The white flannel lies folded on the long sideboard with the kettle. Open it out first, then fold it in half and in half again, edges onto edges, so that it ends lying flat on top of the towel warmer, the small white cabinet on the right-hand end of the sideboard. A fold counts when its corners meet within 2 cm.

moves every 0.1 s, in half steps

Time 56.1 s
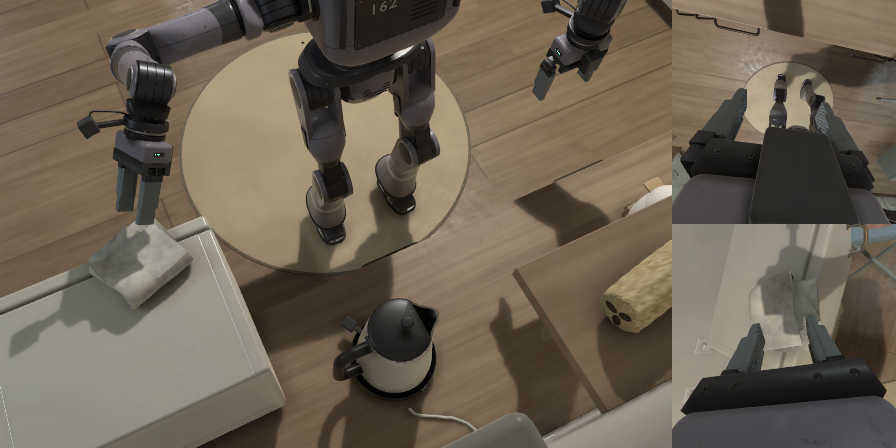C563 R413721367480563425430545556055e396731458 L604741446500600500410500457094e633698512

R498502566457508451500e482614568
R500508557457508451505e491606574
R499520546456508453500
R498530538456508453504
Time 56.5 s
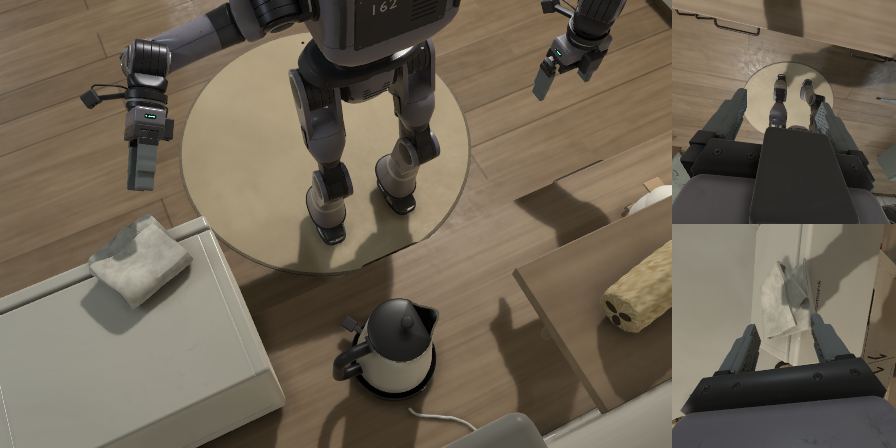C563 R412723379493540409455581539067e393754474 L604741446500600500410500457094e633698512

R500542524456508453500
R500554514456508453504e542598587
R501558508456506453500e547584590
R501554508460506458500e549568580
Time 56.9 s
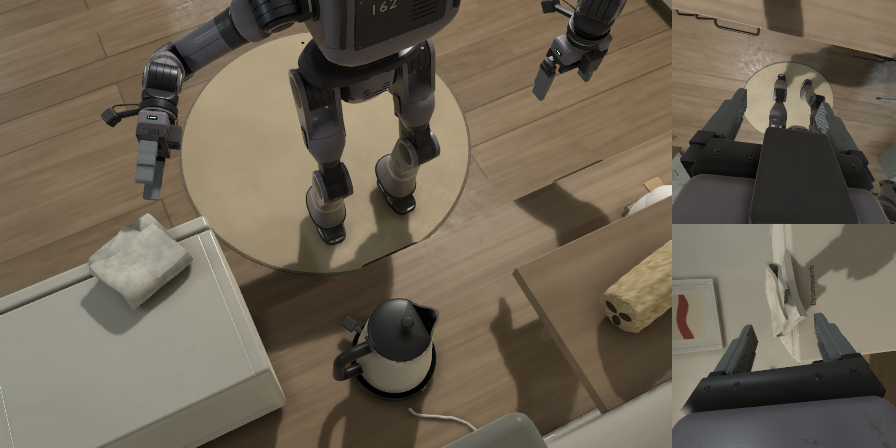C563 R412733383497511401488599512075e402774491 L604741446500600500410500457094e633698512

R501534506474504472500e533540547
hold
hold
R500500498
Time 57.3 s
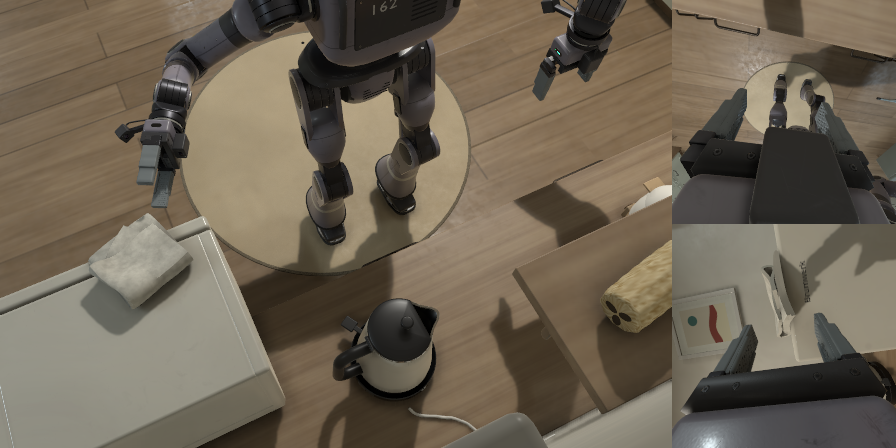C563 R412738384496500400500600500075e406779497 L604741446500600500410500457094e633698512

R499502494500500500494
R496502473500502500500e486486482
R491502448500506500500e475470466
R490504442e471464461
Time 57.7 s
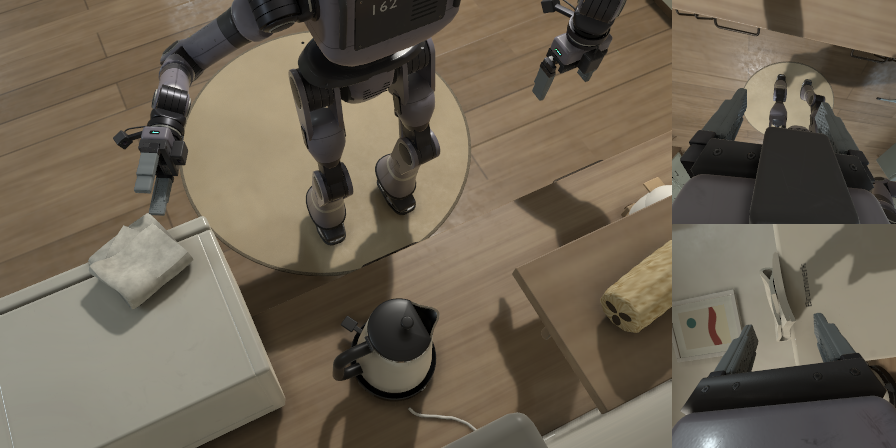C563 R411738378494500400500600500069e403776494 L604740446500600500410500457094e633698512

R495502451500502500494e479470467
R496502457
R498500461500500502494
R498500475
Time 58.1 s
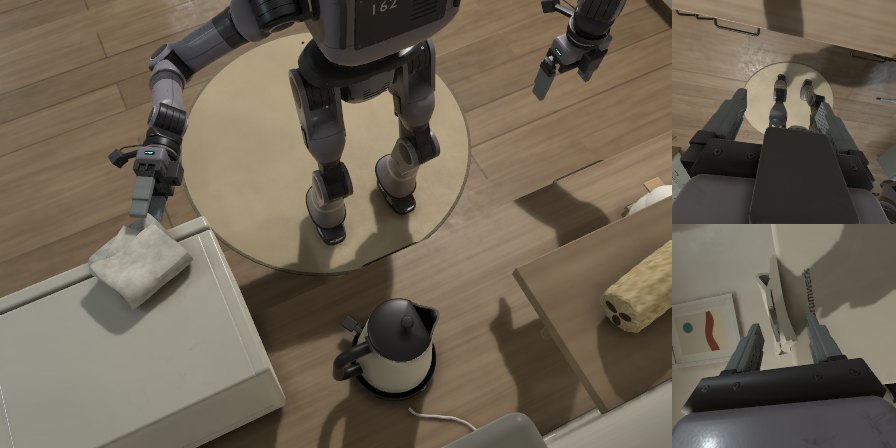C563 R410738369493500400500600500057e400771486 L604741446500600500410500457094e633698512

R499500492500500500494
hold
R500500500500500500494
R500500500
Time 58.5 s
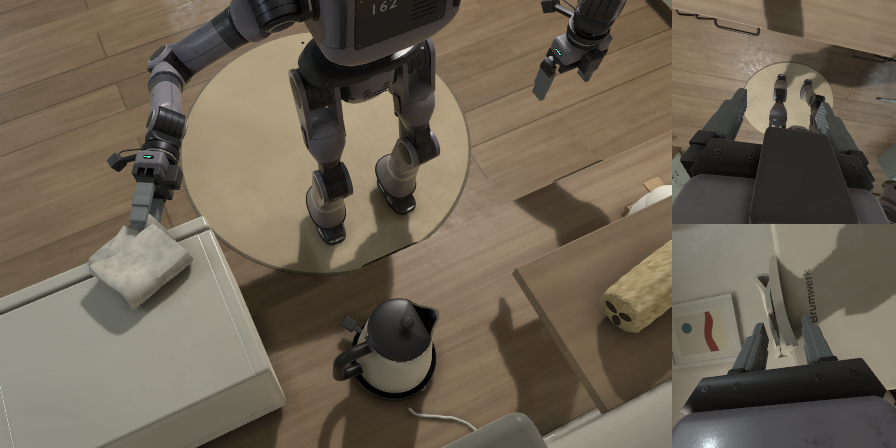C563 R410738368493500400500600500045e400771485 L604741446500600500410500457094e633698512

R500500500500500500494
hold
R500500500500500500494
hold
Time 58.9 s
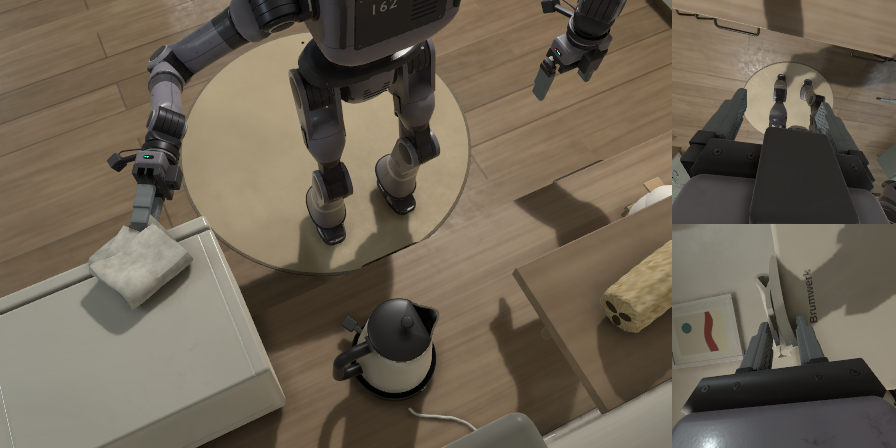C563 R410738368493500400500600500033e400771485 L604741446500600500410500457094e633698512

R500500500500500500494
hold
R500500500500500500494
hold
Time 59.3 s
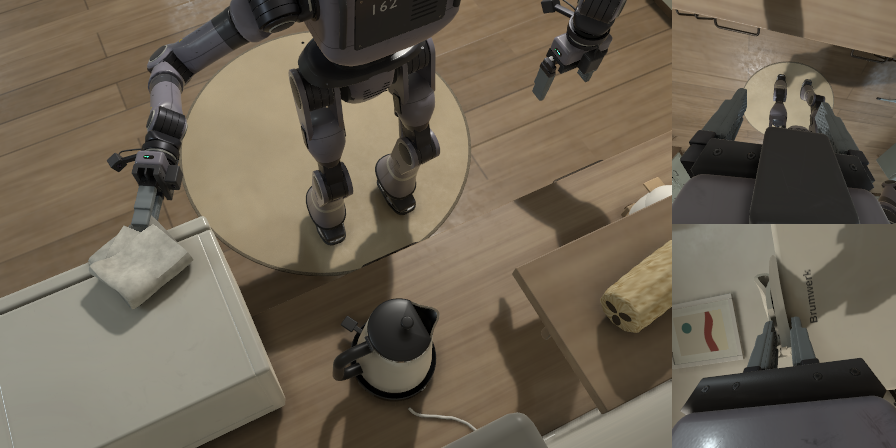C563 R410738368493500400500600500021e400771485 L604741446500600500410500457094e633698512

R500500500500500500494
hold
R500500500500500500494
hold
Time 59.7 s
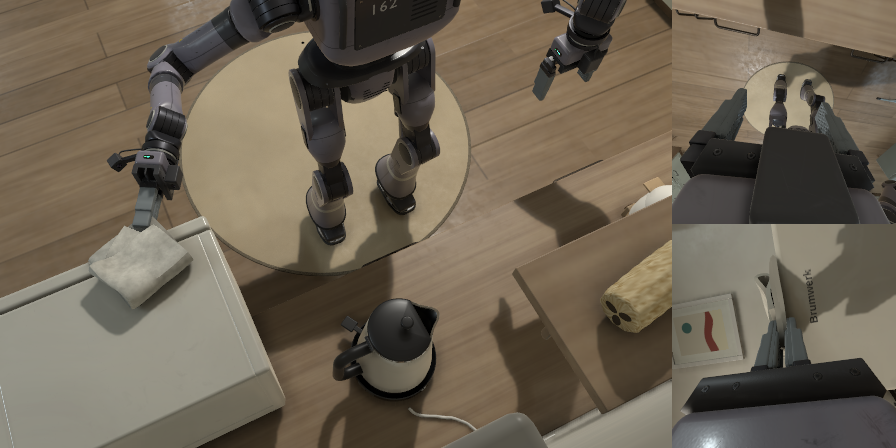C563 R410738368493500400500600500010e400771485 L604741446500600500410500457094e633698512

R500500500500500500497
hold
hold
hold
R498482498515502508497
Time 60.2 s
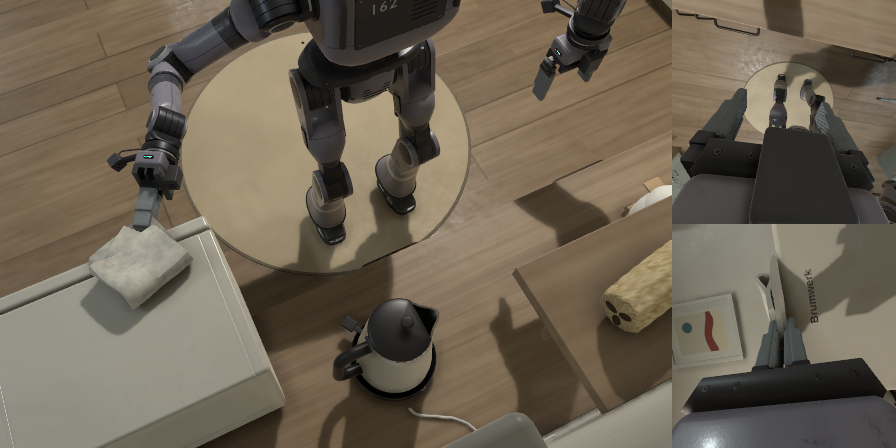C563 R410738368493499400500600499009e400771485 L604741446500600500410500457094e633698512

R497464495530502517500e462426470
R499454494536502519500e464412458
R497452492536504519500e477420448
R497452490534504519500e488428442
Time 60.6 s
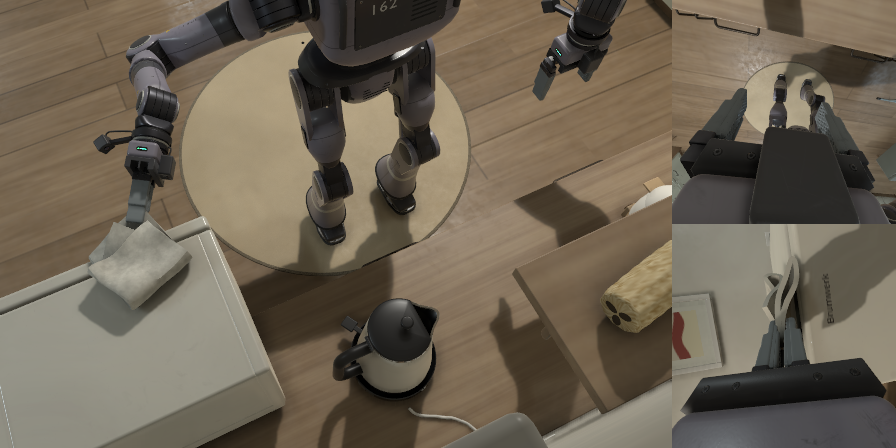C563 R410729366490521403488597522009e393755478 L604740446500600500410500457094e633698512

R495448491536502519500
R496446489537502522500
R496442487541504522500
R494442487541504524500
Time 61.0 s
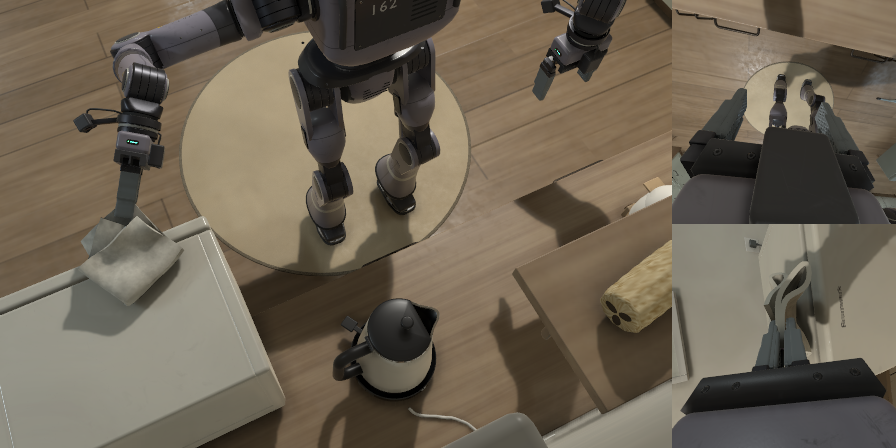C563 R409718364483545412475584548009e393738464 L604741446500600500410500457094e633698512

R494438487541504524500
R494438489543504524500
R493438493541506524500
R488434502537508526500
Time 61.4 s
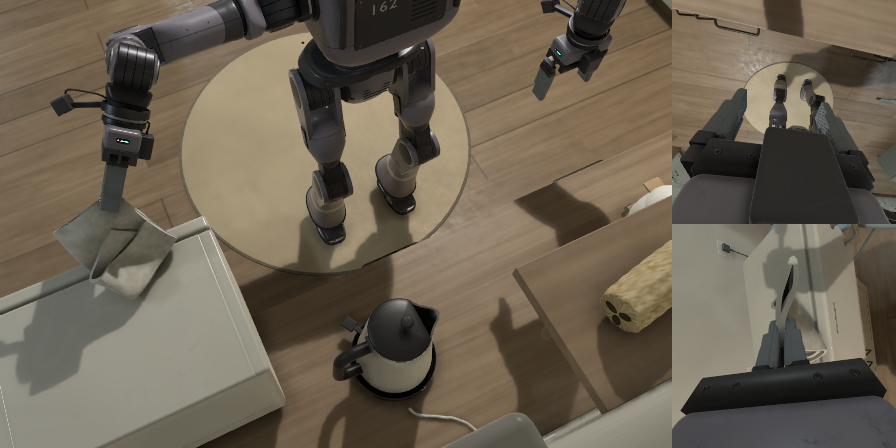C563 R408705362472565430464561571009e402718450 L604741446500600500410500457094e633698512

R480430511530510529500e551418467
R474432523530510533500e548424479
R469442532528510532500
R468470542521506521500
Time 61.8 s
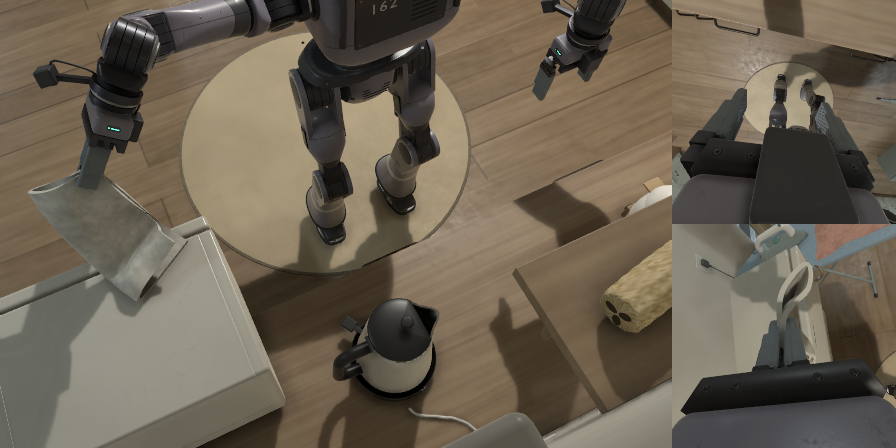C563 R403692366453571447459535584008e412703444 L604741446500600500410500457094e633697512

R464498549515502508500
R462518551512500502500
R469524548510500499500
R481518530
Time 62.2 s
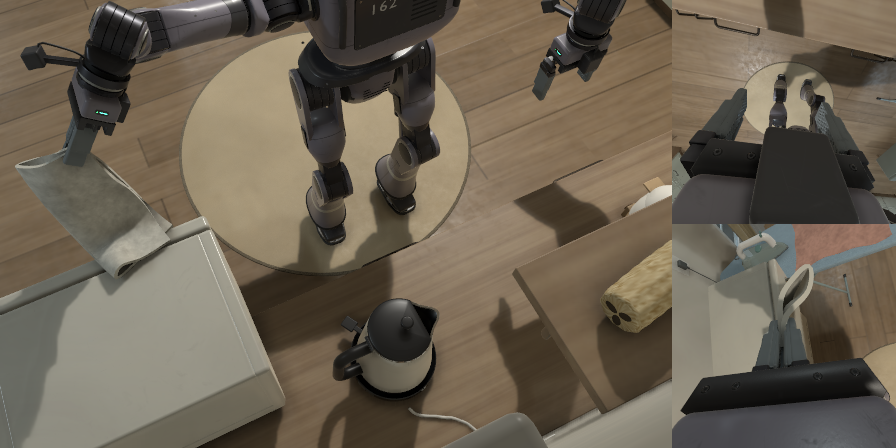C563 R396694376450574455458525587008e407706448 L604741446500600500410500457094e633698512

hold
hold
hold
hold
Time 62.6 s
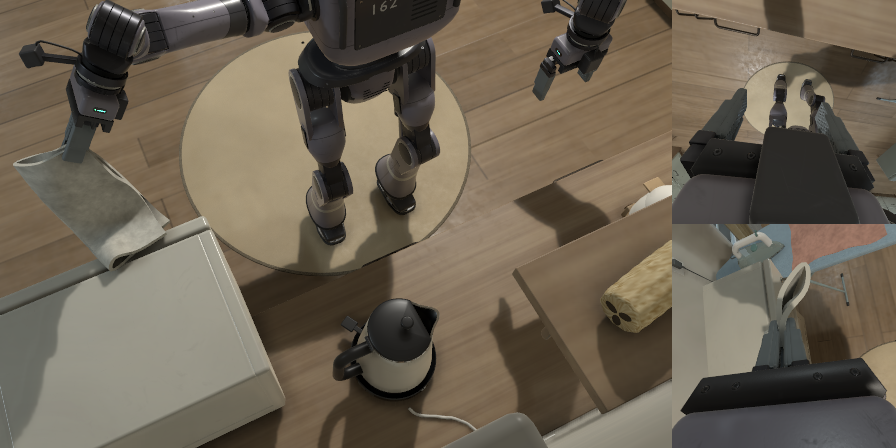C563 R395694378450574455458525587008e406707448 L604741446500600500410500457094e633698512

hold
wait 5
R479500517488502498500
R461500535474504496500
R449502543466504495500
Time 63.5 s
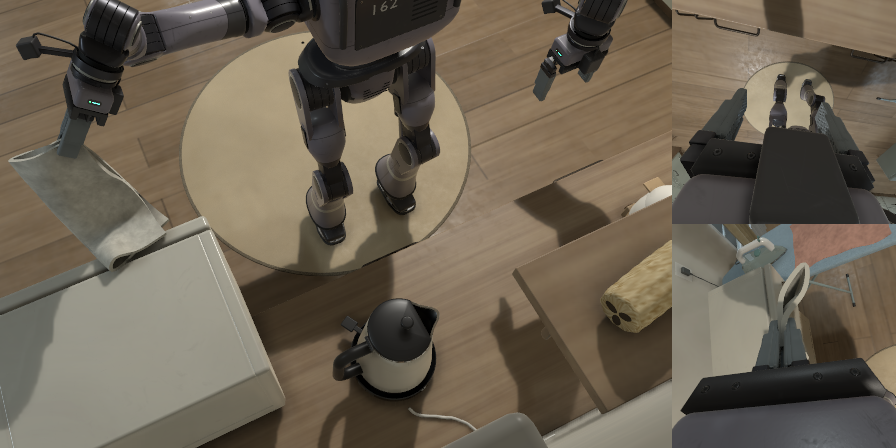C563 R391694381450571450460533586008e402712451 L604741446500600500410500457094e633698512

R452506539466504495500
R463526531473502494500
R476550523483498491500
R495568509495496491500
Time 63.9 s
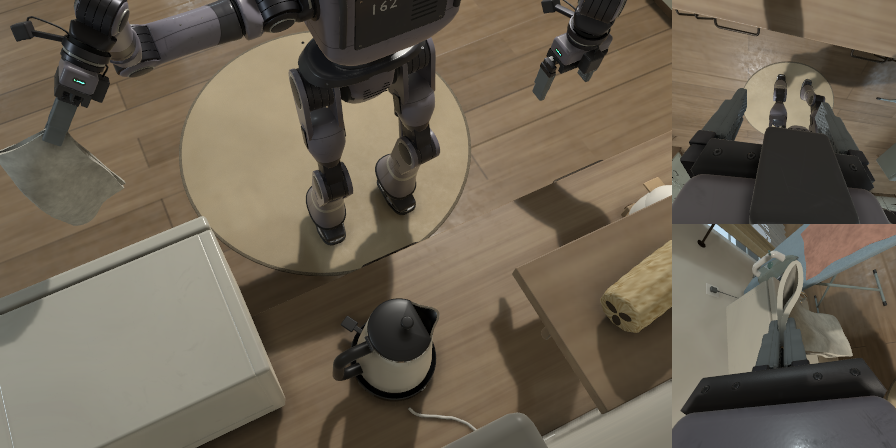C563 R383700388453562437463551578008e396728458 L604741446500600500410500457094e633698512

R510576497507494491500
R525570481517494494500
R533558470523492495500
R536544461529492498500
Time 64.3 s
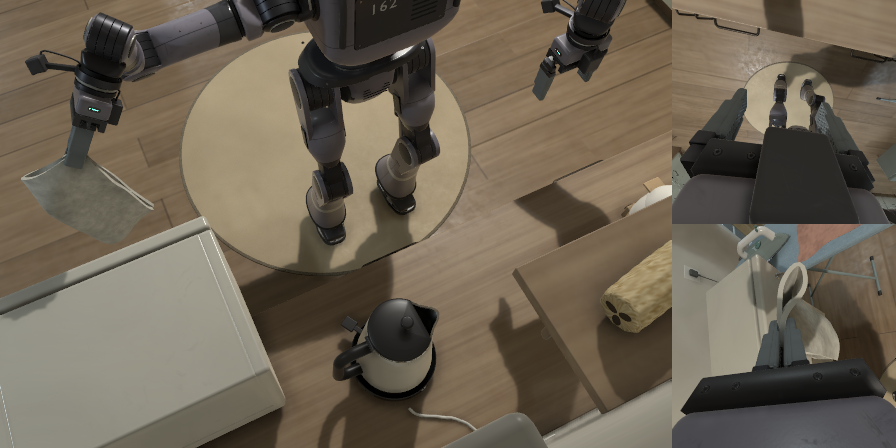C563 R387714385459570442461545581008e395732460 L604741446500600500410500457094e633698512

R537532457532490501500
R539526455532490503500
R537522457530492502500
R524514473520496501497
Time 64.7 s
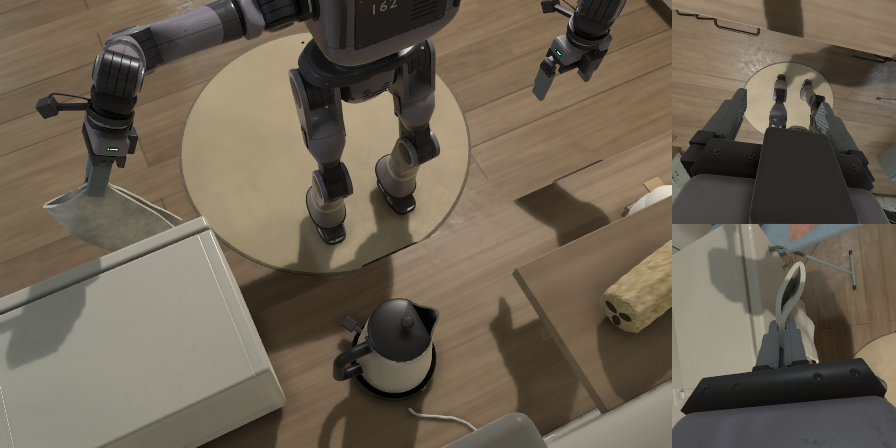C563 R395720375461581456456525586008e399722453 L604741446500600500410500457094e633698512

hold
hold
hold
hold
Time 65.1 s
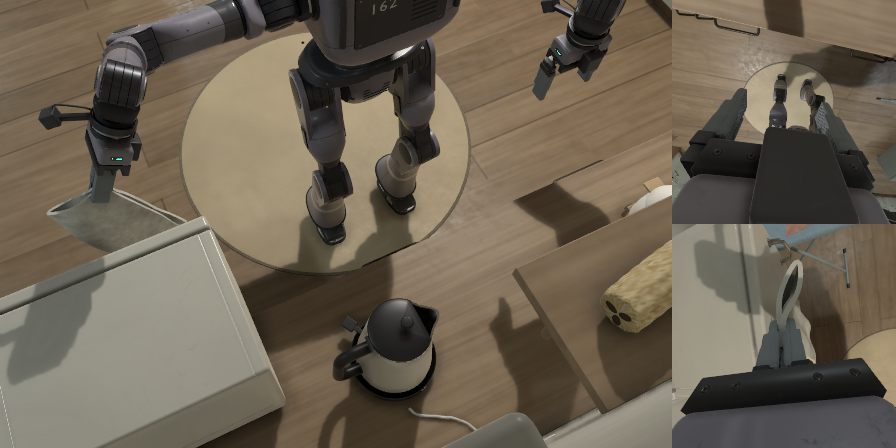C563 R396721374462583459455522587008e400720451 L604741446500600500410500457094e633698512

hold
hold
hold
hold
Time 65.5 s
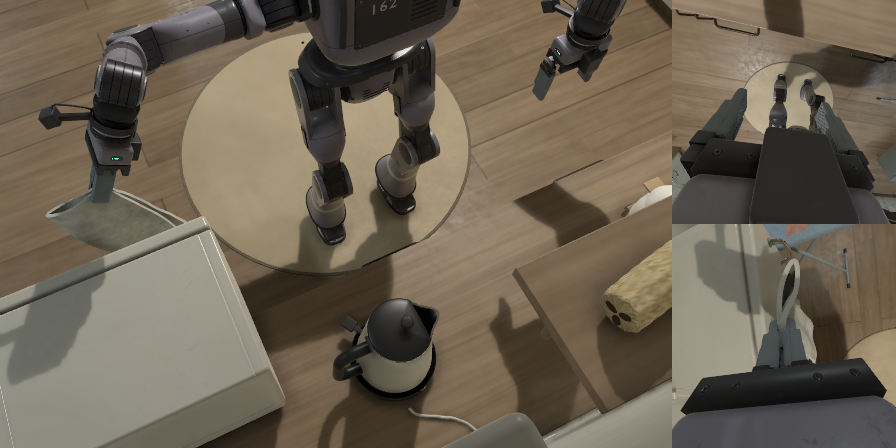C563 R396721374462583459455522587008e400720451 L604741446500600500410500457094e633698512

hold
hold
hold
hold
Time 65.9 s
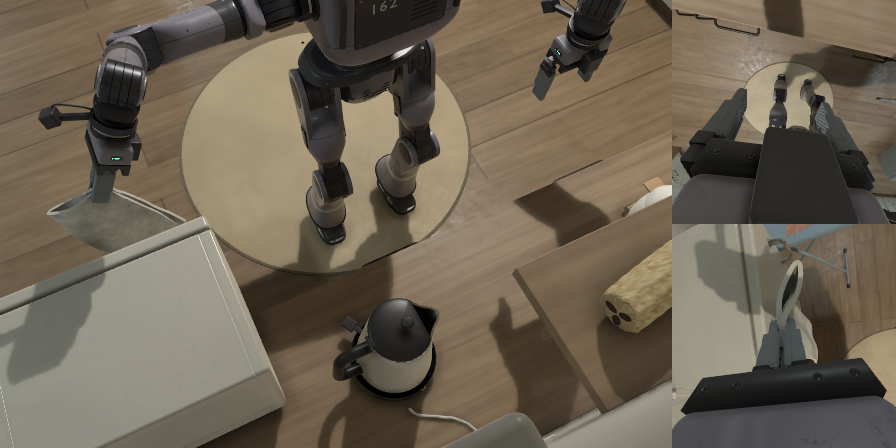C563 R396721374462583459455522587008e400720451 L604741446500600500410500457094e633698512

hold
hold
hold
hold
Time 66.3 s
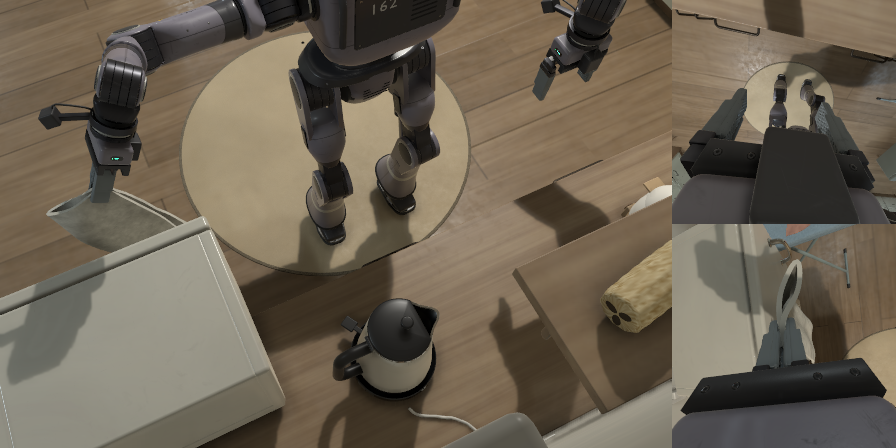C563 R396721374462583459455522587008e400720451 L604741446500600500410500457094e633698512

hold
hold
hold
hold
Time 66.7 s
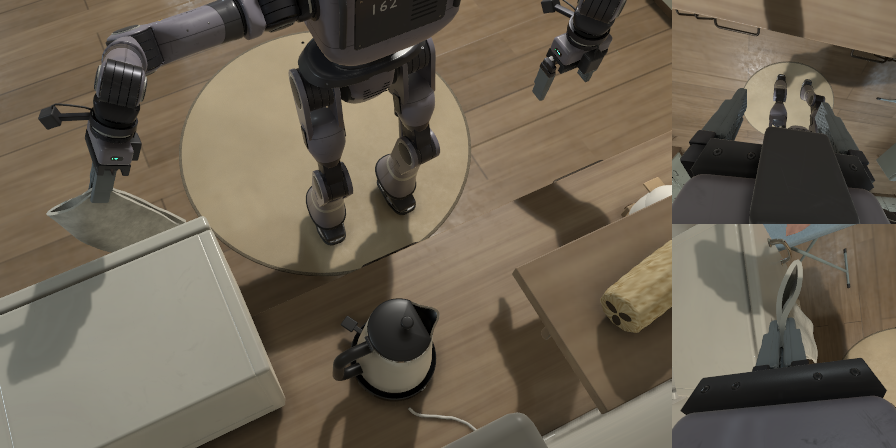C563 R396721374462583459455522587008e400720451 L604741446500600500410500457094e633698512

hold
hold
hold
hold
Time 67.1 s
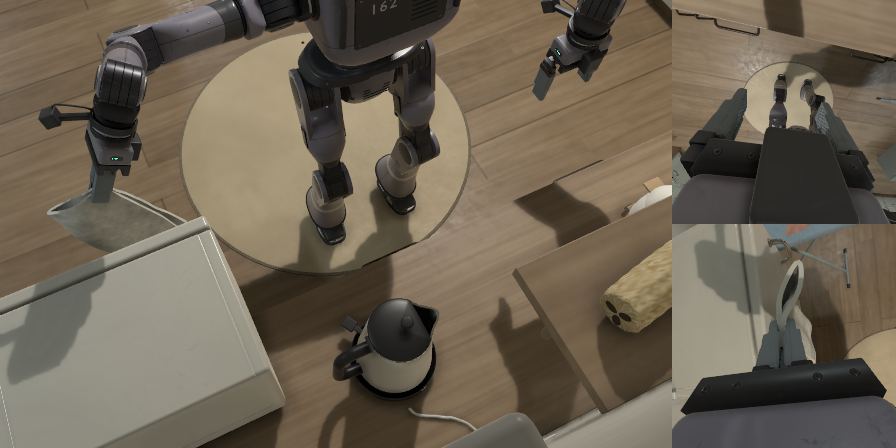C563 R396721374462583459455522587008e400720451 L604741446500600500410500457094e633698512

hold
hold
hold
hold
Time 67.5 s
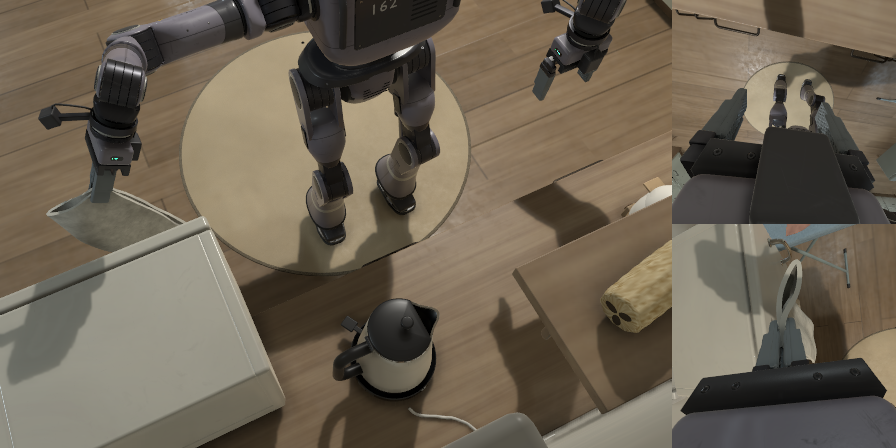C563 R396721374462583459455522587008e400720451 L604741446500600500410500457094e633698512

hold
hold
hold
hold
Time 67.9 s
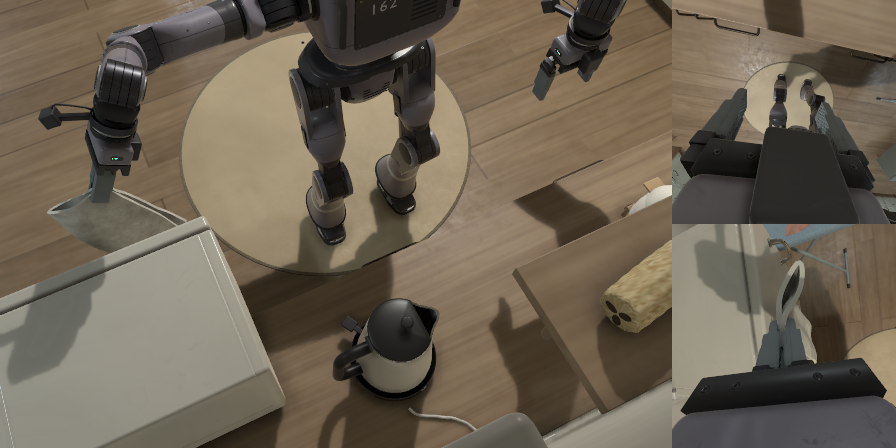C563 R396721374462583459455522587008e400720451 L604741446500600500410500457094e633698512

hold
hold
hold
hold
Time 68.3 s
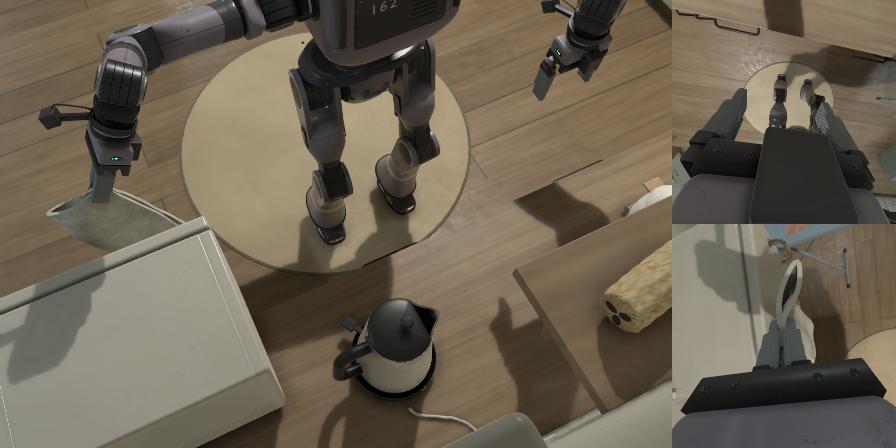C563 R396721374462583459455522587008e400720451 L604741446500600500410500457094e633698512

hold
hold
hold
hold
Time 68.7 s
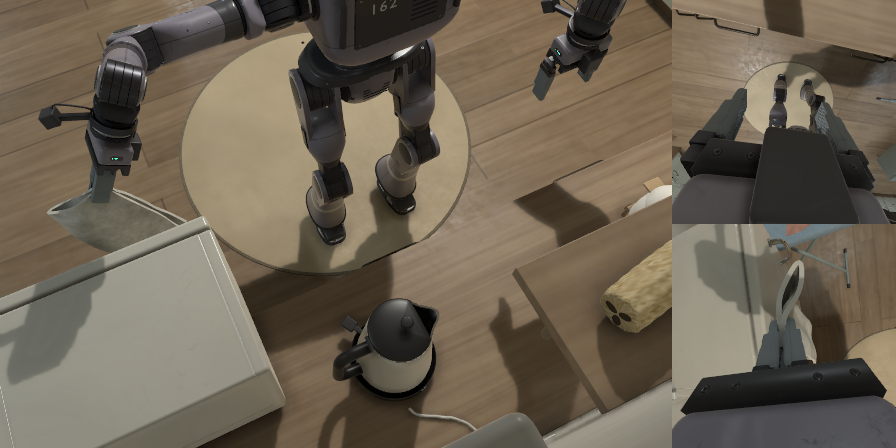C563 R396721374462583459455522587008e400720451 L604741446500600500410500457094e633698512

hold
R505502482481500491500
R511506465462500482500
R514510458455500479500
